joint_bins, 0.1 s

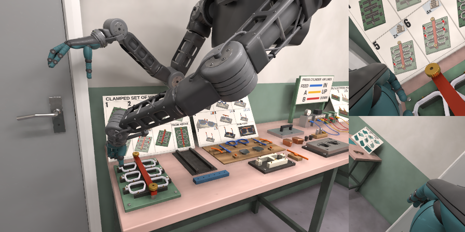R joints 18 12 -14 114 11 -72 4, 603 -164 389, 34 2 -94, 91 25 33, 96, tips 15 -12 123, 21 106 124, 4 106 125, -13 107 122. L joints 43 5 -83 51 85 -35 -57, 471 -95 40, 2 -3 -100, -9 100 -3, 7, tips 17 -31 108, 18 -63 108, 6 -43 74, -10 -41 66. Torso joints 566. Base. Camera 537 586 422, -38 -88 -27, -92 39 3

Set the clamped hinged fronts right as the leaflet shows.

128 128 128 128 128 128 128 255 128 128 128 128 128 128 128 128 128 128 128 128 130 144 126 151 120 127 144 20 128 128 127 128 128 128 128 128 128 128 128 128 128 128 128 128
